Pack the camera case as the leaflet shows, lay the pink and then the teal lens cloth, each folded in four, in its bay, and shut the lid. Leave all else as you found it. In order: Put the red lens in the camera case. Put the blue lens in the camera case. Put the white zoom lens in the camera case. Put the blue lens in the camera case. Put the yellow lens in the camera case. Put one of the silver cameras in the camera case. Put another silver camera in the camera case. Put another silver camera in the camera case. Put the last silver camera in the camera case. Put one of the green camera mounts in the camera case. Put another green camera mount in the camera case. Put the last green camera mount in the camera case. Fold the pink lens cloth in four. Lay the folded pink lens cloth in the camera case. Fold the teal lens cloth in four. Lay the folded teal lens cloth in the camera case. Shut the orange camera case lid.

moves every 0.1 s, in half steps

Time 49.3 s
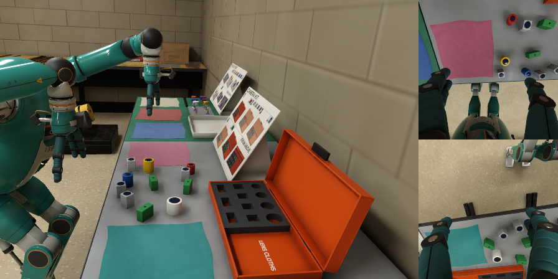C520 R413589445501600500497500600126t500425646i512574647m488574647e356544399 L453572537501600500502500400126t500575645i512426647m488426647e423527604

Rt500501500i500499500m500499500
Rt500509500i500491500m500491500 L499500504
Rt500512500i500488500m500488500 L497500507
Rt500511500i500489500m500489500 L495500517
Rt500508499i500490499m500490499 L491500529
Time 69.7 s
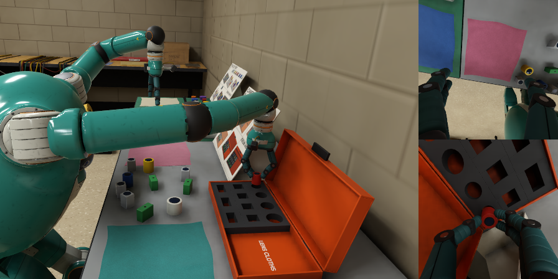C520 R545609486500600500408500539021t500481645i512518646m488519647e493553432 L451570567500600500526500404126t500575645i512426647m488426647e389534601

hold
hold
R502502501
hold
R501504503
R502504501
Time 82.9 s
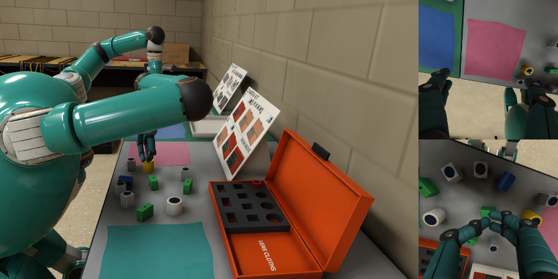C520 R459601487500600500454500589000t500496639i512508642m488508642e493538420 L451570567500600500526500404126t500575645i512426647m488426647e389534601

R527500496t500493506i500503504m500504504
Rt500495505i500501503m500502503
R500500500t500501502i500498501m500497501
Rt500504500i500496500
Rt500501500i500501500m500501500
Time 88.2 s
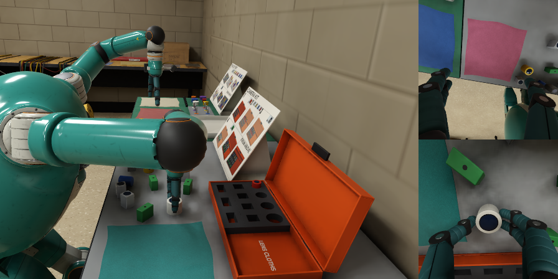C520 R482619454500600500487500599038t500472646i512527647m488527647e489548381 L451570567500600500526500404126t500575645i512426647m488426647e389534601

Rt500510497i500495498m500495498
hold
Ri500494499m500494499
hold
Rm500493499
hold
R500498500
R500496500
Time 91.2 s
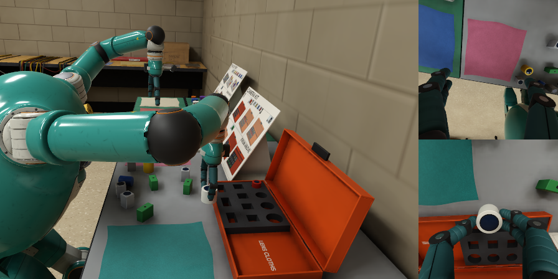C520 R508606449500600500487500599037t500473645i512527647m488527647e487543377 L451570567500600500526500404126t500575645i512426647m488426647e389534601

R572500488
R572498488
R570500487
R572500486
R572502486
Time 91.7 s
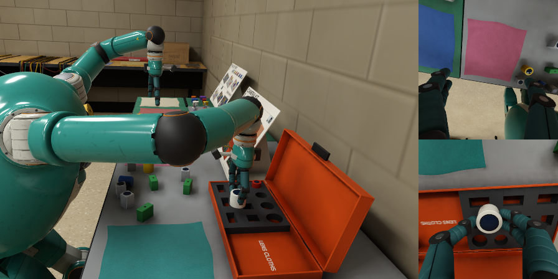C520 R528606445499600500487500599037t500473645i512527647m488527647e489546381 L451570567500600500526500404126t500575645i512426647m488426647e389534601

R571502485
R570500487
R570498487e513502538
R563502489
R549504492
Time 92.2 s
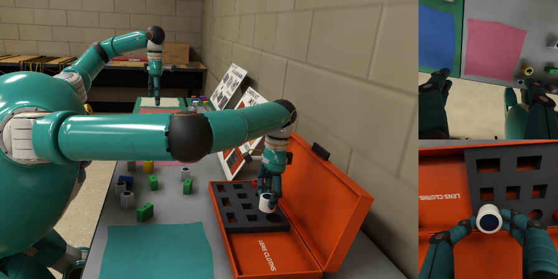C520 R547606441499600500487500599037t500473645i512527647m488527647e493548391 L451570567500600500526500404126t500575645i512426647m488426647e389534601

R528514494
R513518499
R504518500
R500512500
R500506500
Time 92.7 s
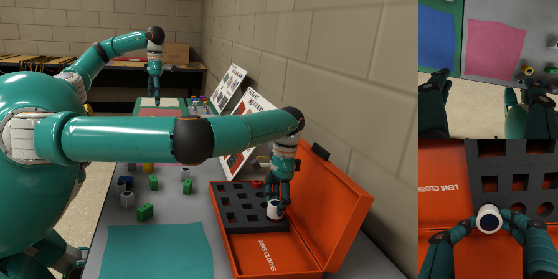C520 R551610440499600500487500599037t500473645i512527647m488527647e494551393 L451570567499600500526500404126t500575645i512426647m488426647e389534601

hold
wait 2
R499500502
R502502501
hold
R500502500
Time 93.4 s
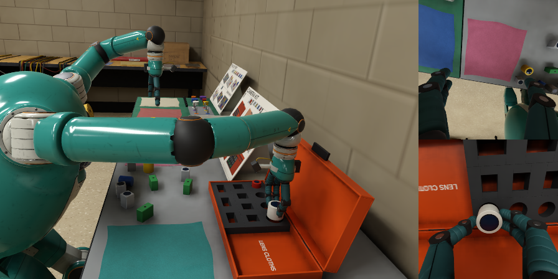C520 R552611440500600500487500599037t500473645i512527647m488527647e494551394 L451570567500600500526500404126t500575645i512426647m488426647e389534601

R500504500
R500504500
R500506500
R500508500
R500508500
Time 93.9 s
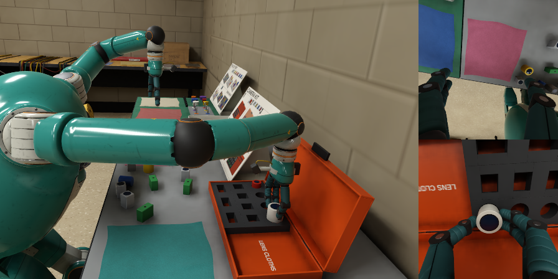C520 R552613441500600500487500599037t500473645i512527647m488527647e494552394 L451570567500600500526500404126t500575645i512426647m488426647e389534601

R500508500
R500508500
R500508500
R500508500
R500508500
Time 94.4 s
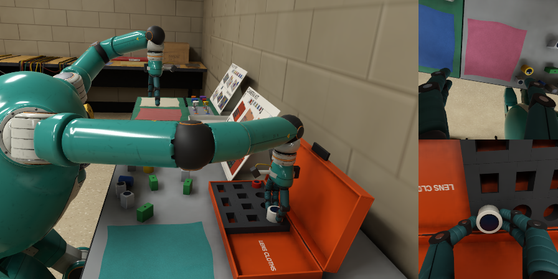C520 R552616441500600500487500599037t500473645i512527647m488527647e494553394 L451570567500600500526500404126t500575645i512426647m488426647e389534601

R500508500
R500508500
R500508500t500507499i500493498m500493498
R498508499
R500500500
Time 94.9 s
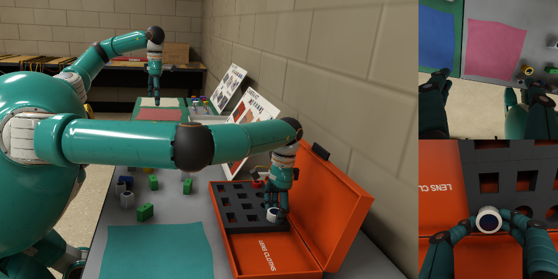C520 R552617441500600500487500599036t500473646i512527646m488526646e494554393 L451570567500600500526500404126t500575645i512426647m488426647e389534601

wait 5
Rt500506499i500496499m500495499
Rt500502500i500498500m500498500
Rt500499500i500501500m500501500
Rt500498500i500502500m500502500
Rt500497500i500503500m500504500
Rt500496500i500504500m500505500
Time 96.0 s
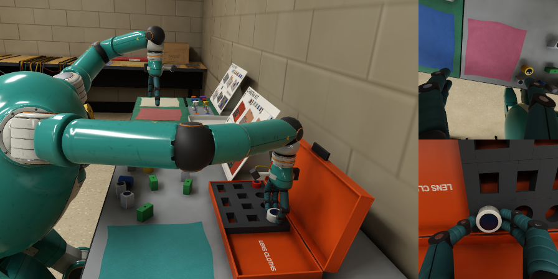C520 R552617441500600500487500599040t500471646i512528647m488528647e494554394 L451570567500600500526500404126t500575645i512426647m488426647e389534601

Rt500494500i500505500m500506500
Rt500494499i500503500m500506500
Rt500497499i500502500m500505500
hold
Rt500501500
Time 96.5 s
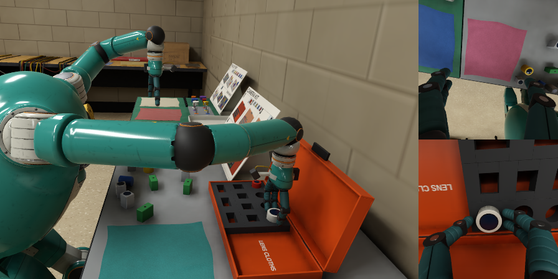C520 R552617441500600500487500599052t500465645i512532647m488535646e494554394 L451570567500600500526500404126t500575645i512426647m488426647e389534601

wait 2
R498494499
R500486500m500500501
R500480500m500498500
R500478500m500497500
R500480500
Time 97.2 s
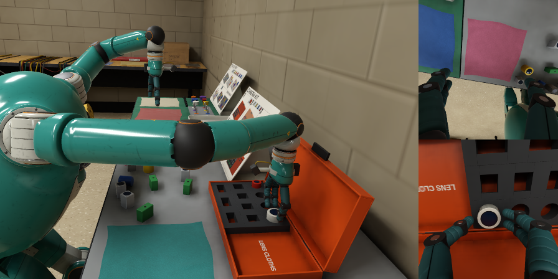C520 R552613441500600500487500599051t500466645i512533647m488535647e494552393 L451570567500600500526500404126t500575645i512426647m488426647e389534601

R500484500
hold
hold
hold
R502494501t500501500i500499500m500499500
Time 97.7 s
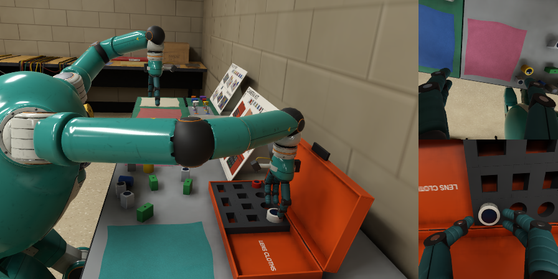C520 R552611441500600500487500599050t500466645i512533647m488533647e494552393 L451570567500600500526500404126t500575645i512426647m488426647e389534601

R502488501t500505499i500496499m500496499
R500484500t500501500i500499500m500499500
R499480502t500504500i500497500m500496500
R495476502t500502500m500498500
R489478506
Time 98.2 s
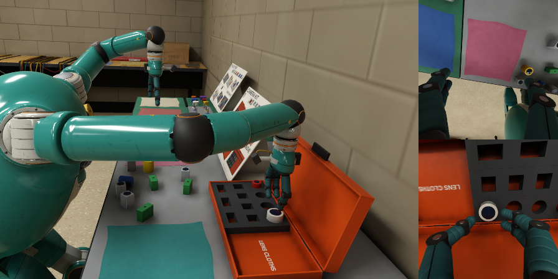C520 R551605441500600500487500599043t500470645i512529646m488530646e494550394 L451570567500600500526500404126t500575645i512426647m488426647e389534601

R476484512501502498500t500500501i500500501
R463492517501504498500t500500501i500500501
R451496521501504498500i500499500
R442500526501504498500i500499499e492486477 Le500500500
R437500528499504497500t500500499
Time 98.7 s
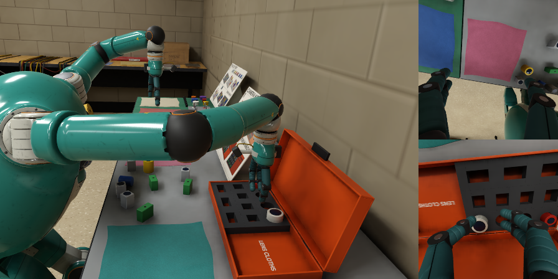C520 R538604447502600500490500600042t500470646i512528646m488529646e492547388 L451570567500600500526500404126t500575645i512426647m488426647e389534601

R432498531499504497500
R429498532501504496500
R431500533501504496500
R431500533501504498500
R429500532501504498500
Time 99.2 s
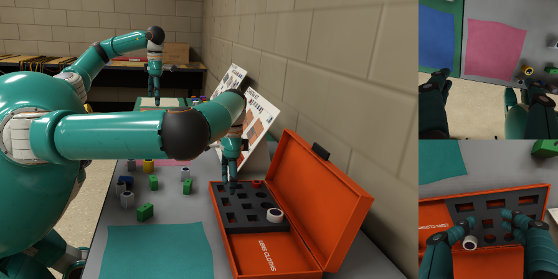C520 R521604455506600500494500600042t500470645i512529646m488529646e490545385 L451570567499600500526500404126t500575645i512426647m488426647e389534601

R429500532499504497500
R431498533499504497500e503488519
R431498533501504498500e503488519
R431500533501504498500e504490521
R431500533500504496500
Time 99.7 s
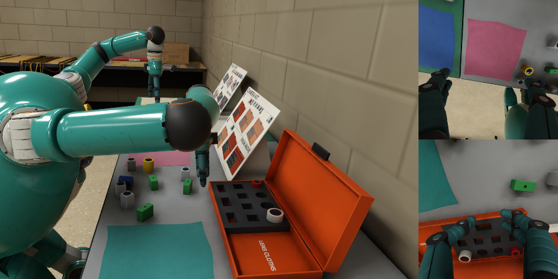C520 R500604465510600500498500600042t500470645i512529646m488529646e491542390 L451570567500600500526500404126t500575645i512426647m488426647e389534601

R429500532500504496500
R429500532501504498500
R431500533501504498500
R431500533499504497500
R431498533499504497500
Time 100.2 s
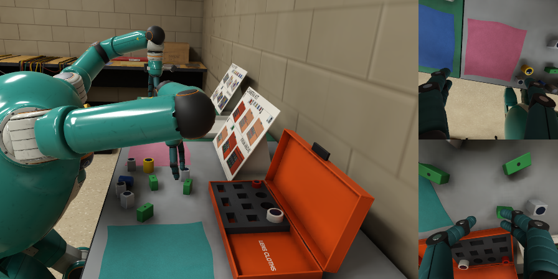C520 R480603474514599499502501600042t500470645i512529646m488529646e493540402 L451570567499600500526500404126t500575645i512426647m488426647e389534601

R429500532501504496500e500484558
R429500532501504496500
R432500531499504497500
R431498533499504497500
R431498533501504496500
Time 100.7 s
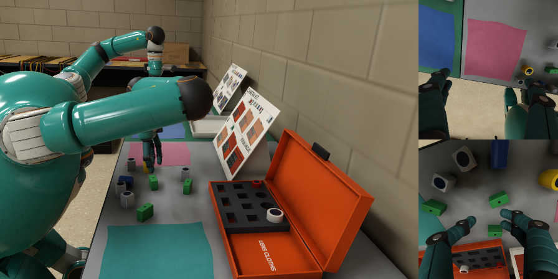C520 R461603483517598499506500600042t500470645i512529646m488529646e492537420 L451570567499600500526500404126t500575645i512426647m488426647e389534601

R431500533501504496500
R434500530499504497500
R439500527499504497500
R448504522
R457510517501502498500
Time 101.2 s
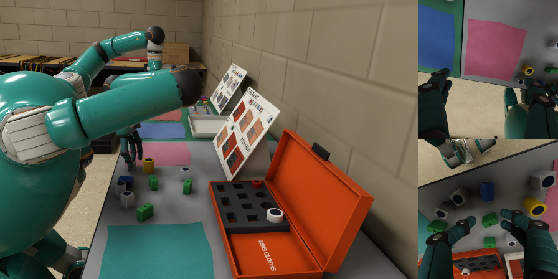C520 R444604491520598498510500600042t500470645i512529646m488529646e487535440 L451570567499600500526500404126t500575645i512426647m488426647e389534601

R466516510
R474522505
R482522501
R487518499
R489514500
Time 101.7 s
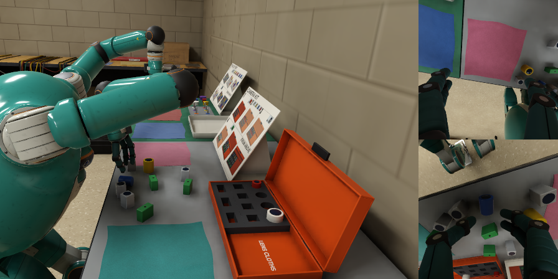C520 R438609492521598498510500599042t500470645i512529646m488529646e484537448 L451570567499600500526500404126t500575645i512426647m488426647e389534601

R491510501e494498509
hold
hold
hold
R500502500
R500504500
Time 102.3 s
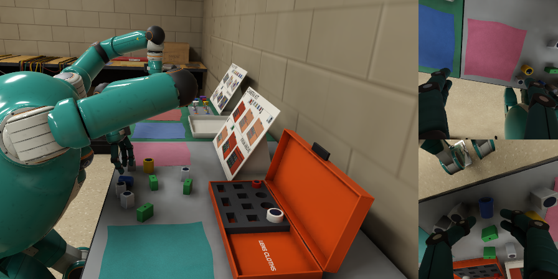C520 R437610492521598498510500599042t500470645i512529646m488529646e483537449 L451570567500600500526500404126t500575645i512426647m488426647e389534601

R500506500
R500508500
R498510499
R499510497
R499510497
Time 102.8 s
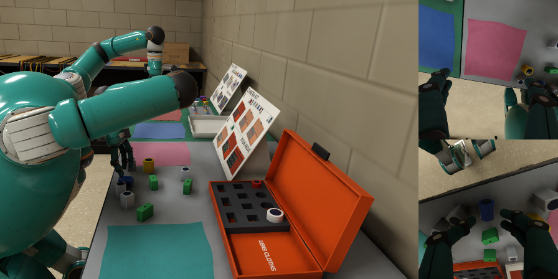C520 R437613491520598498510500599042t500470645i512529646m488529646e484538449 L451570567500600500526500404126t500575645i512426647m488426647e389534601

R498512499
R498512499
R500512500
R500512500
R500510500
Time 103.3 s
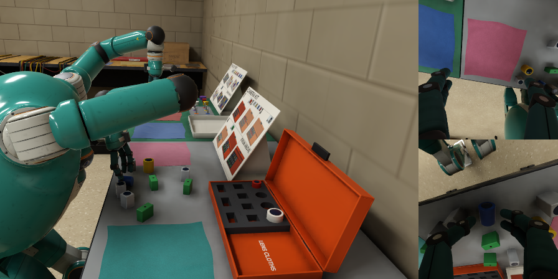C520 R437616491520598498510500599042t500470645i512529646m488529646e484540450 L451570567500600500526500404126t500575645i512426647m488426647e389534601

R500510500
R500512500
R501512498
R500510500
R500510500
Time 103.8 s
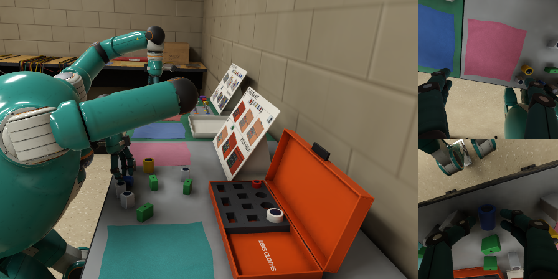C520 R437619491520598498510500599042t500470645i512529646m488529646e484542451 L451570567500600500526500404126t500575645i512426647m488426647e389534601

R500512500
R498512499
R500510500
R500508500
R500506500
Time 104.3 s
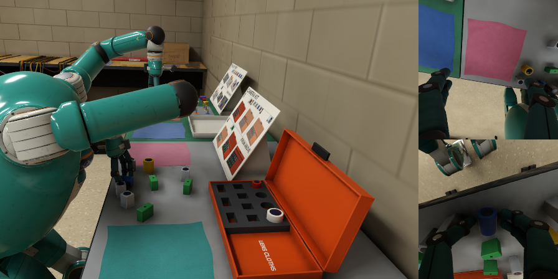C520 R437622491520598498510500599042t500470645i512529646m488529646e484544451 L451570567500600500526500404126t500575645i512426647m488426647e389534601

R500504500
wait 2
Rt500502500i500498500m500498500
Rt500504500i500496500m500495500
hold
Rt500504500i500496500m500495500
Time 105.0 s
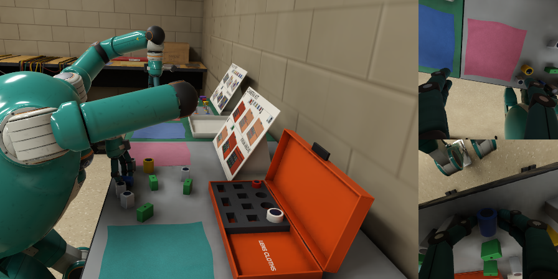C520 R437622491520598498510500599035t500473645i512525646m488525646e484545451 L451570567500600500526500404126t500575645i512426647m488426647e389534601

Rt500504500i500496500m500496500
Rt500504500i500496500m500496500
Rt500499500i500496500m500499500
Rt500502500i500499500m500498500
Rt500505498i500497499m500496499
Rt500509498i500497499m500495499
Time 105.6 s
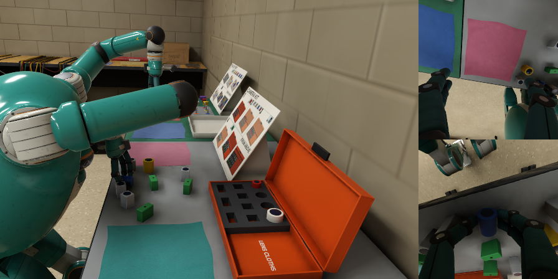C520 R437622491520598498510500599031t500475645i512523646m488523647e484545451 L451570567500600500526500404126t500575645i512426647m488426647e389534601

Ri500496499
Ri500495498m500494498
Ri500494498
hold
Ri500495499
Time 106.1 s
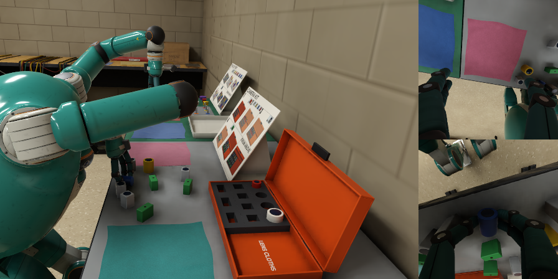C520 R437622491520598498510500599029t500476645i512523646m488523646e484545451 L451570567500600500526500404126t500575645i512426647m488426647e389534601

hold
R500498500
R500494500
R500492500
R500490500
R500492500
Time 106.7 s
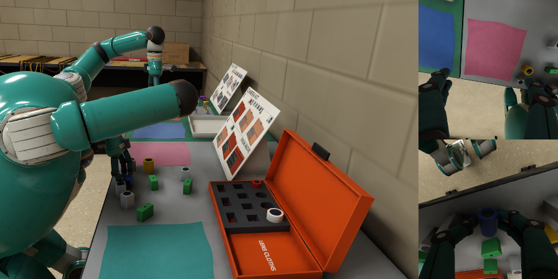C520 R437621491520598498510500599029t500476645i512523646m488523646e484544451 L451570567500600500526500404126t500575645i512426647m488426647e389534601

R500492500
hold
hold
hold
R500496500
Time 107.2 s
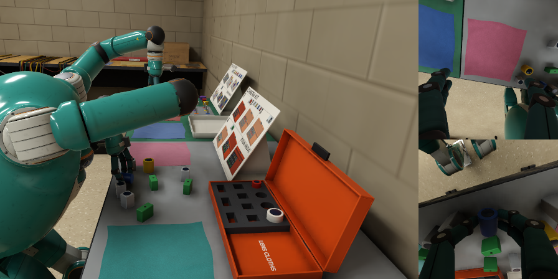C520 R437620491520598498510500599029t500476645i512523646m488523646e484543451 L451570567500600500526500404126t500575645i512426647m488426647e389534601

R500490500
R500486500
R500486500
R500482500
R500476500
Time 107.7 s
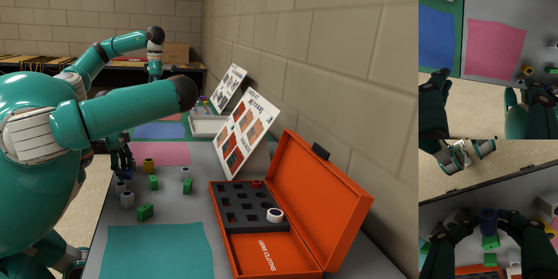C520 R437615491520598498510500599029t500476645i512523646m488523646e484541450 L451570567500600500526500404126t500575645i512426647m488426647e389534601

R500472500
R500468500
R502466501
R503466499
R509470495503502503500
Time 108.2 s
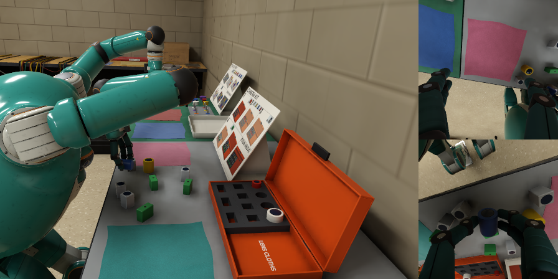C520 R437606491520598498510499599029t500476645i512523646m488523646e484536448 L451570567500600500526500404126t500575645i512426647m488426647e389534601

R513478490505506509500
R518488488508510512500
R523494486509512515500
R526498483510512517500
R525500482511512515500e525512428
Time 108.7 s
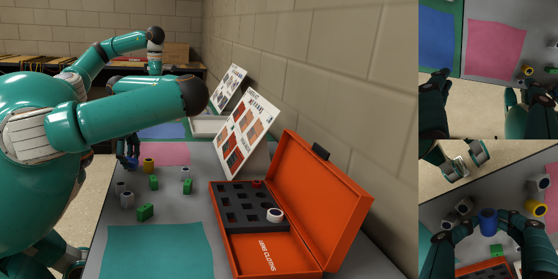C520 R443604487507600506520493598029t500476645i512523646m488523646e490538433 L451570567500600500526500404126t500575645i512426647m488426647e389534601

R525500482511512515500
R525500482510512517500
R526500483510512517500
R526498483511512515500
R526498483511512515500
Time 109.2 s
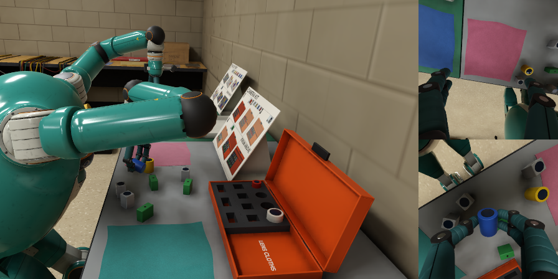C520 R449604483495599515532487594029t500476645i512523646m488523646e495543412 L451570567500600500526500404126t500575645i512426647m488426647e389534601

R526500483511512515500
R526500483511512515500
R525500482510512517500
R524500484510512517500
R526500483511512515500
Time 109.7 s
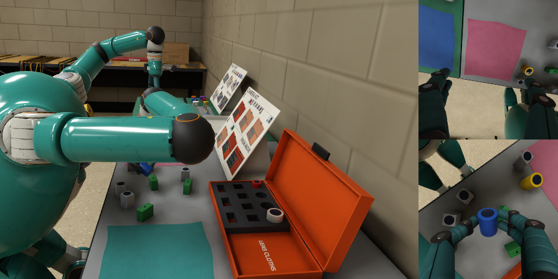C520 R457604478481594528546483587029t500476645i512523646m488523646e493550392 L451570567500600500526500404126t500575645i512426647m488426647e389534601

R526500483511512515500
R525500482511512515500
R525500482511512515500
R525500482510512517500
R525500482510512517500
